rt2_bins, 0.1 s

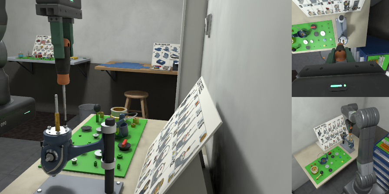R 489 -255 328, 3 0 -100, -1 -100 0, 31. Base. Camera 747 -768 373, -13 96 -25, 99 15 5

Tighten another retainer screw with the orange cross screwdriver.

0 128 128 128 128 128 83 254 128 128 128
